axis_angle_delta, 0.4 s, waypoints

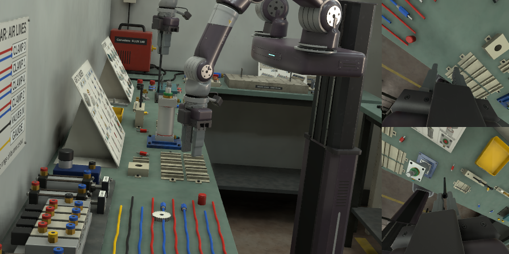R 440 -242 316, 1 0 -100, 47 -89 1, 12. L 473 339 111, 0 0 -100, 34 -94 0, 39. Base. Camera 930 1868 543, -27 -93 -22, -96 26 9

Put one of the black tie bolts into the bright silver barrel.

right position: -2.3 8.3 3.6; rotation: 0.01 0.00 1.00 29.5; gripper: 0.0
left position: 0.0 0.0 0.0
